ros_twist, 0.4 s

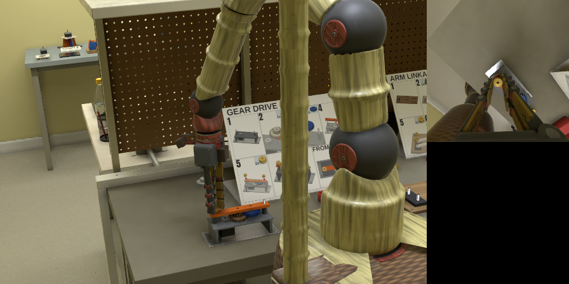R 473 126 104, -1 -1 -100, 69 -73 0, 21. Base. Camera -763 663 783, 86 -38 -35, -42 -90 -5

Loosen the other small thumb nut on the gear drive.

twist: {linear: {x: 0.000, y: -0.002, z: 0.001}, angular: {x: 0.03, y: 0.01, z: 2.23}}
gripper: {position: 0.013}
cmd_vel: {linear: {x: 0.000, y: 0.000}, angular: {z: 0.000}}
